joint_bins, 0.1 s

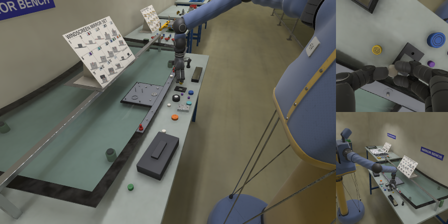R joints 93 73 -117 102 -66 -4 4, 623 -600 53, 0 1 -100, -41 91 1, 10, tips 0 -18 158, 15 14 160, -15 14 160. Torso joints 833. Base. Camera 444 540 701, 17 -76 -63, -98 -22 0

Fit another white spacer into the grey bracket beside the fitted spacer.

127 122 130 122 127 130 129 0 128 128 128 128 128 128 128 128 128 128 128 128 128
